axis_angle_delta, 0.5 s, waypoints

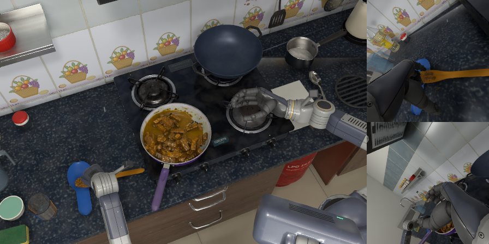R 484 -134 413, -7 100 -3, 100 7 5, 52, tips 15 13 124, 21 80 126, 4 80 125, -12 80 122, -27 83 109. L 582 338 67, 0 0 -100, -94 -34 0, 71, tips 15 12 123, 15 -106 124, 6 -43 77, -10 -40 66, -21 -39 59. Base. Camera -46 237 1351, 50 -18 -85, -37 -93 -2

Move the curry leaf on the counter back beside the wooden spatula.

right position: 0.0 0.0 0.0; rotation: 0.33 0.61 0.72 0.9; gripper: 5.2; thumb: 0.0 -0.1 0.0; index: 0.0 0.0 0.0; middle: -0.1 0.0 0.0; ring: 0.0 0.0 0.0; little: 0.0 0.0 0.0
left position: 0.0 0.0 0.0; rotation: 0.00 0.01 -1.00 29.6; gripper: 4.4; thumb: 0.1 -1.8 -0.3; index: 0.0 2.0 -0.6; middle: 0.0 -0.1 -0.3; ring: 0.0 0.0 0.0; little: 0.0 0.0 -0.1
base: 0.0 0.0 0.0
